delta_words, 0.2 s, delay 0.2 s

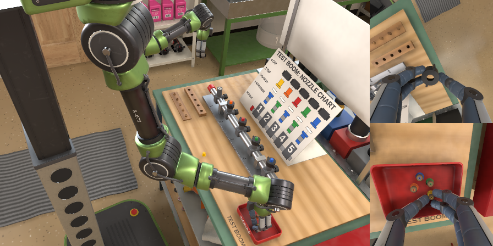R 270 1007 540, 6 99 -14, 40 -15 -91, 3, tips 0 -12 146, 12 11 147, -12 5 145. L 105 860 1339, 0 100 1, 19 -1 98, 22, tips 0 20 144, 12 -20 146, -12 -19 146. Base. Camera 1904, 2 70 71, 100 -3 0

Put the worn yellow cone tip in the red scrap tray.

R up 1 open 10t500494500i500505500m500506500 L right 0 tipaway 0 close 15t500477489i500520492m500522490 B500500500
